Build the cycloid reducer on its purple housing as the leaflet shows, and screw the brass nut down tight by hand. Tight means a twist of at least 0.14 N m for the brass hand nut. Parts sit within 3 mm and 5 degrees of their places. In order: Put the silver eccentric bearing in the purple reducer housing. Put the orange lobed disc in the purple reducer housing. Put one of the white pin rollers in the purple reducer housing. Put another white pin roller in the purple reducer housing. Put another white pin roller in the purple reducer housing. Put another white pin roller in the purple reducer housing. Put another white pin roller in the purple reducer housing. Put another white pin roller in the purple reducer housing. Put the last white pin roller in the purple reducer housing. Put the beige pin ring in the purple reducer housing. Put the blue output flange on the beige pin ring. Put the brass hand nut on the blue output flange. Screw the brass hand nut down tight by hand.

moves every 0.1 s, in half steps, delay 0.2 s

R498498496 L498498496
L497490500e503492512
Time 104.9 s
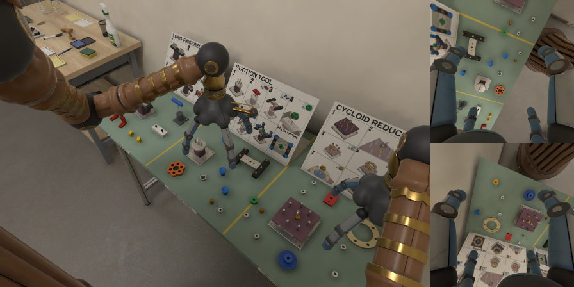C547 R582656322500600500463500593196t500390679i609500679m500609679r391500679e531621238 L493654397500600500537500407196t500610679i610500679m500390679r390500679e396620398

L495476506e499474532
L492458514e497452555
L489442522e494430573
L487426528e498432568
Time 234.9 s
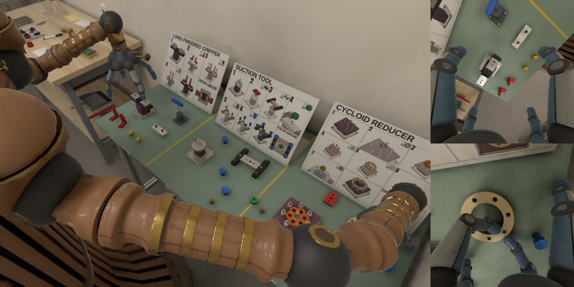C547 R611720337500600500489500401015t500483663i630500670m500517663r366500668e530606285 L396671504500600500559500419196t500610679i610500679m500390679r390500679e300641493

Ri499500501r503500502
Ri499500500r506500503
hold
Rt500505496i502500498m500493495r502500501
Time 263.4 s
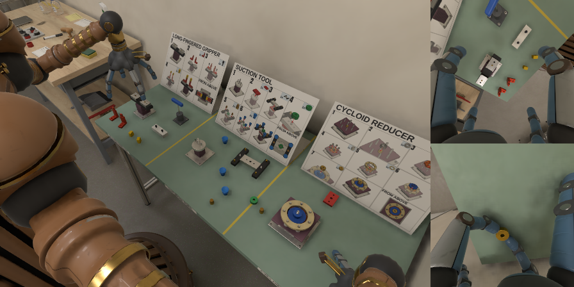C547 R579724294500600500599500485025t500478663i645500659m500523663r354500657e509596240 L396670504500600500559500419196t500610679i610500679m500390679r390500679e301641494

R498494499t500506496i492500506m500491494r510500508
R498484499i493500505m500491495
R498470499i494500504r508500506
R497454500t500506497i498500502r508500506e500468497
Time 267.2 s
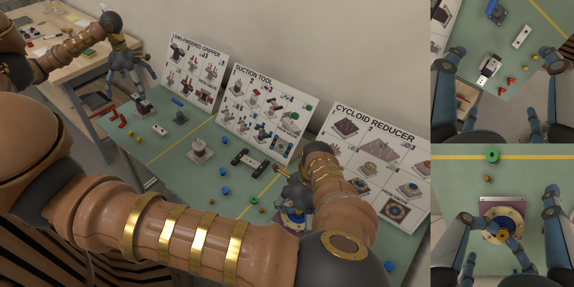C547 R557703358500600500600500502023t500479662i623500675m501521662r385500677e527582271 L396671504500600500559500419196t500610679i610500679m500390679r390500679e301641494

Rt500503498i504500498m500495497
R498500499t500501500i501500500m500499500
Rt500499500m500501500
Rt500498500m500501500
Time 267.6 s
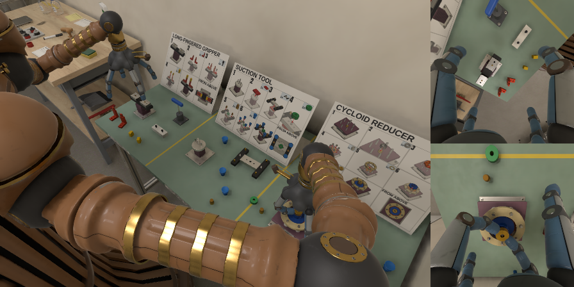C547 R557703358500600500600500502023t500479662i624500674m500522662r385500677e527582271 L396671504500600500559500419196t500610679i610500679m500390679r390500679e301641494

Rt500497500m500502500
Rt500497500m500502500
Rt500494500i513500492m500506500r486500493
R498498499i518500487m500505500r483500491
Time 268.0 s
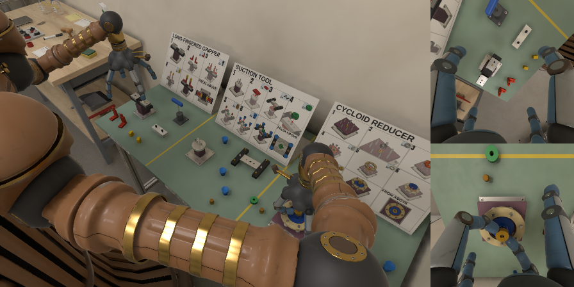C547 R557704358500600500600500502029t500476662i621500676m500524663r385500677e527582271 L396671504500600500559500419196t500610679i610500679m500390679r390500679e301641494

Ri514500490r479500488
Ri516500488r486500490
Ri514500489r488500491
Rr491500493
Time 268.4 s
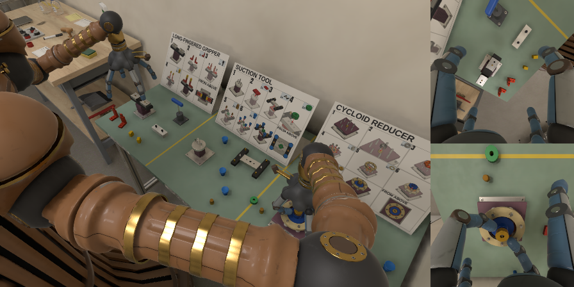C547 R557704358500600500600500502038t500471662i634500668m500529663r364500665e527582271 L396671504500600500559500419196t500610679i610500679m500390679r390500679e301641494

Ri505500496r494500496
Ri502500498r497500498
Ri501500499
R498496499i502500498
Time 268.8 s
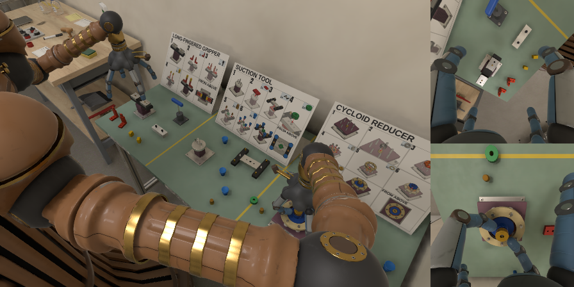C547 R557704358500600500600500502039t500471662i644500659m500529663r354500658e527582271 L396671504500600500559500419196t500610679i610500679m500390679r390500679e301641494

R498490499i503500497
R498480499
R498470499
R500470497i504500496
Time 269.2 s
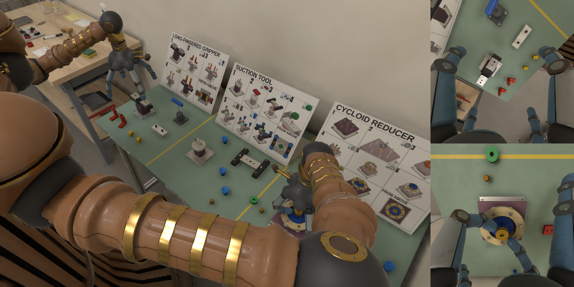C547 R557702358500600500600500502039t500471662i643500660m500529663r354500658e527581271 L396671504500600500559500419196t500610679i610500679m500390679r390500679e301641494

R500476497e498486499
R498482499500500503500e500490503
hold
R498498499500500500500
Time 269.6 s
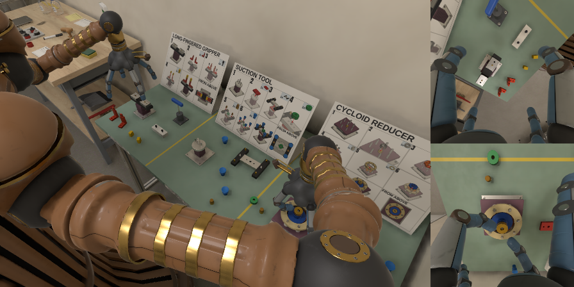C547 R557696358499600500600501502039t500471662i643500660m500529663r354500658e526578270 L396671504500600500559500419196t500610679i610500679m500390679r390500679e301641494

hold
hold
Rt500498503i503500498m500502503r501500501
Rt500482512i495500504m500518512r509500507
Rt500455519i481500512m500547519r521500514
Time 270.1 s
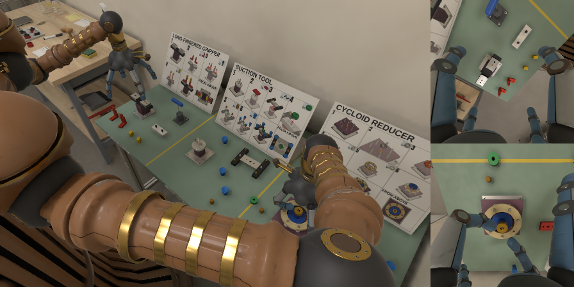C547 R557696358499600500600501502039t500471662i644500660m500529663r354500658e526578270 L396671504500600500559500419196t500610679i610500679m500390679r390500679e301641494

Rt500438514i470500517m500565514r529500517
Rt500446504i472500514m500560503r526500513
Rt500464497i483500508m500538496
Rt500482497
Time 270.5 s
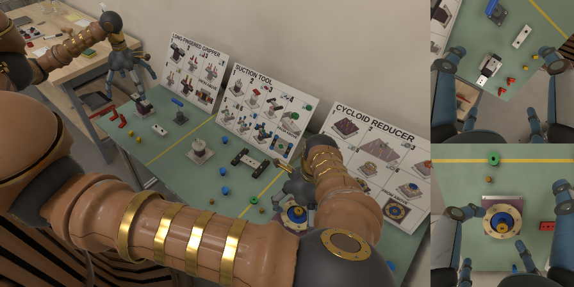C547 R557696358499600500600501502147t500417683i621500673m500583683r378500674e526578270 L396671504500600500559500419196t500610679i610500679m500390679r390500679e301641494

hold
Rm500502500
Rr501500501
R498498499500482500500t500509500i494500500m500494500r507500501
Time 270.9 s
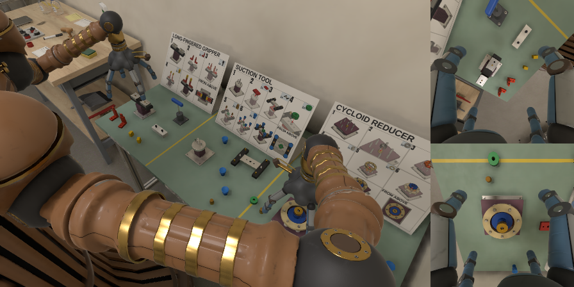C547 R557696358499600500600501502196t500390679i610500679m500609679r389500678e526578270 L396671504500600500559500419196t500610679i610500679m500390679r390500679e301641494

R498498499500444500500t500512500i489500500m500488500r512500501e502504504
R500500497500416500500t500511500i488500500m500488500r512500500
R500500497500408500500t500507500i489500500m500489500r510500500e502504504
R498500499500408500500t500505500i488500500m500489500r510500500
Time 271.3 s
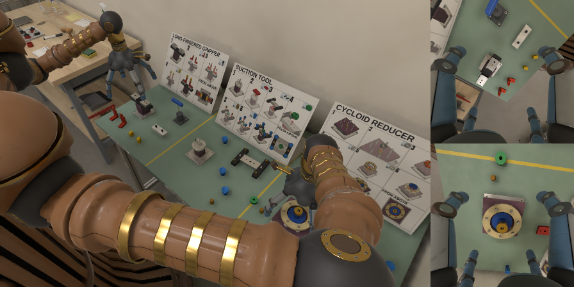C547 R557696358499600500595501531181t500400679i601500679m500600679r399500680e526578270 L396671504500600500559500419196t500610679i610500679m500390679r390500679e301641494

R497498500500408500500t500504500i488500500m500489500r511500500e502504504
R498498499500408500500t500506500i488500500m500489500r511500500
R498498499500408500500t500507500i488500500m500488500r511500500e503500507
R498500499500408500500t500508500i488500500m500488500r511500500
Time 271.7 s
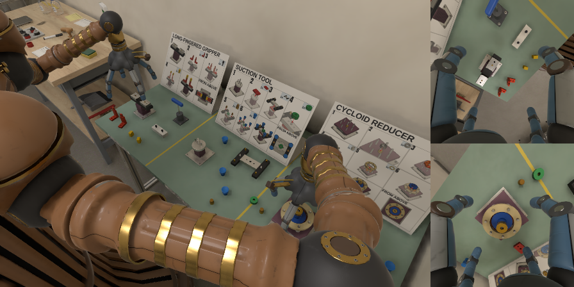C547 R557696358499600500551501586160t500407679i587500679m500587679r412500679e526579270 L396671504500600500559500419196t500610679i610500679m500390679r390500679e301641494

R498498499500408500500t500508500i488500500m500488500r511500500e502504504
R498498499500408500500t500509500i488500500m500488500r511500500
R498498499500406500500t500509500i488500500m500488500r511500500e502504504
R498500499500408500500t500509500i488500500m500488500r512500500e503500507
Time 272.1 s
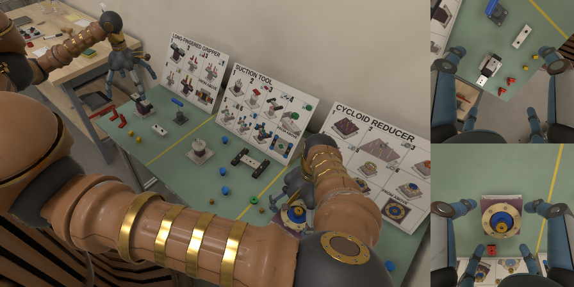C547 R557696358500600499481501598136t500418679i572500679m500573679r425500679e526579270 L396670504500600500559500419196t500610679i610500679m500390679r390500679e301641494

R498498499500408500500t500509500i488500500m500488500r512500500
R498498499500408500500t500510500i488500500m500488500r512500500e502504504
R497498498500408500500t500512500i488500500m500488500r513500500e500498500
R497500498501408498500t500512500i488500500m500488500r513500500
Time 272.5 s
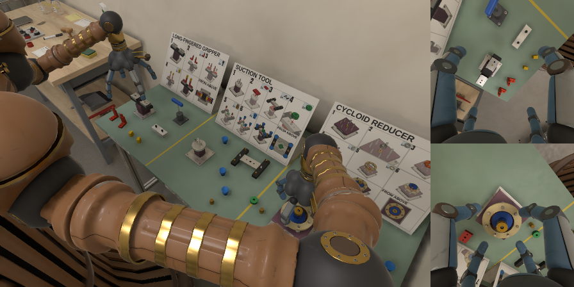C547 R557696358500600499421500561110t500429679i558500679m500558679r439500679e526579270 L396671504500600500559500419196t500610679i610500679m500390679r390500679e301641494

R500500497500408500500t500513500i488500500m500488500r513500500e502504504
R498498499500408500500t500513500i487500500m500487500r513500500
R498498499500408500500t500513500i487500500m500487500r513500500e503500507
R498500499500406500500t500513500i487500500m500487500r514500500
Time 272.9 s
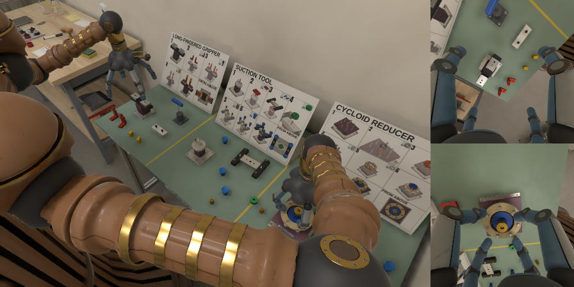C547 R557696358500600499400500494079t500445679i543500679m500544679r454500679e526579269 L396670504500600500559500419196t500610679i610500679m500390679r390500679e301641494

R498498499500406500500t500513499i493500499m500489499r513500499e502504504
R498504496500426500500t500514499i494500499m500494499r507500499
R500514497501464498500t500513500i496500500m500496500r505500500
R500520497t500501499i495500498m500496498r505500498
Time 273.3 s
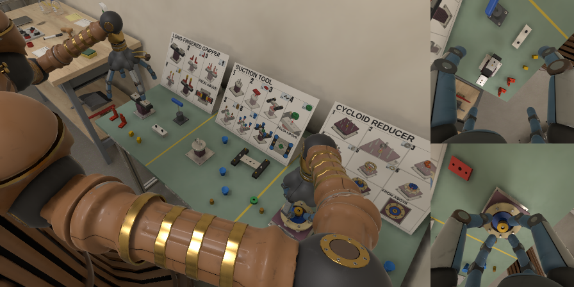C547 R557696358501600499428500430048t500462679i531500679m500529679r470500679e526580269 L396670504500600500559500419196t500610679i610500679m500390679r390500679e301641494

R498516499t500501500i499500500m500499500r502500500e505508511
R498510499t500501500i499500500m500499500
Rt500507499i495500498m500495498r505500498
Rt500501500i500500501m500500501r499500500
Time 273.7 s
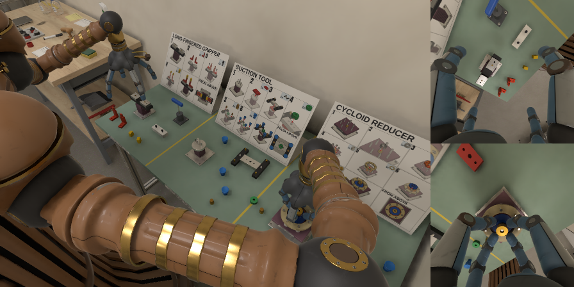C547 R557700358501600500435501424039t500468679i527500678m500526678r474500678e527582270 L396671504500600500559500419196t500610679i610500679m500390679r390500679e301641494

Rt500501500i499500500m500499500r501500500
R498498499t500503498i496500498m500496498r504500498
Rt500504501i497500501m500496501r503500501
R498500499t500503501i497500501m500497501r503500501
